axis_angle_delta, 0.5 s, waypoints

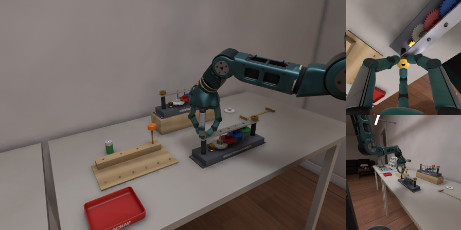R 397 175 906, 0 0 -100, -95 -32 0, 19, tips 0 -17 151, 15 9 151, -17 10 152. Base. Camera -151 546 1257, 83 -39 -40, -44 -90 -3

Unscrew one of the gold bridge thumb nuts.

position: -0.1 0.1 0.1; rotation: 0.50 0.31 -0.81 0.3; gripper: 2.7; thumb: 0.0 -0.5 0.0; index: 0.4 0.2 0.0; middle: -0.4 0.2 0.0
base: 0.0 0.0 0.0
